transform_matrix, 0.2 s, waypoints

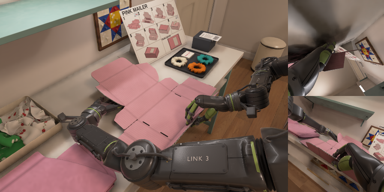R 338 40 61, 31 45 -84, 86 24 44, 0, tips 17 39 124, 26 53 126, 4 50 125, -12 47 120, -27 48 109. L 666 124 110, 35 -75 56, -9 57 82, 29, tips 56 -104 75, 27 -143 97, 4 -153 102, -18 -145 97, -41 -124 82. Base. Camera 135 528 596, 50 -58 -64, -76 -65 0
right matrix: -0.399 0.865 0.305 0.338 0.859 0.236 0.454 0.040 0.320 0.443 -0.837 0.061; gripper: 0.000; thumb: 0.017 0.039 0.124; index: 0.026 0.053 0.126; middle: 0.004 0.050 0.125; ring: -0.012 0.047 0.120; little: -0.027 0.048 0.109
left matrix: 0.933 -0.086 0.350 0.666 0.335 0.566 -0.753 0.124 -0.134 0.820 0.557 0.110; gripper: 0.029; thumb: 0.056 -0.104 0.075; index: 0.027 -0.143 0.097; middle: 0.004 -0.153 0.102; ring: -0.018 -0.145 0.097; little: -0.041 -0.124 0.082
base: 0.000 0.000 0.000

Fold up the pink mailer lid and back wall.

right matrix: -0.418 0.843 0.339 0.335 0.855 0.238 0.461 0.040 0.308 0.483 -0.820 0.047; thumb: 0.017 0.066 0.112; index: 0.020 0.037 0.118; middle: 0.004 0.047 0.122; ring: -0.011 0.046 0.119
left matrix: 0.932 -0.085 0.353 0.667 0.337 0.567 -0.752 0.124 -0.136 0.819 0.557 0.110; thumb: 0.055 -0.104 0.074; little: -0.040 -0.123 0.083
